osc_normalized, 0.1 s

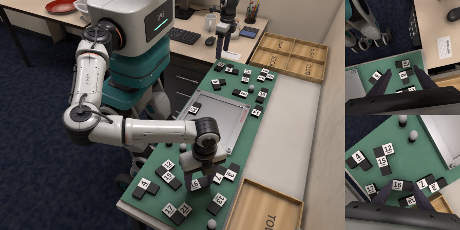R 478 -366 53, 0 0 -100, 68 73 0, 66. L 310 324 108, 0 0 -100, 10 100 0, 79. Base. Camera 586 -760 788, -32 62 -72, 89 45 -1

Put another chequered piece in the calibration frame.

[-0.014, 0.047, 0.052, 0.001, 0.000, -0.085, 0.04, 0.000, 0.000, 0.000, 0.000, 0.000, 0.000, -0.23, 0.000, 0.000, 0.000]
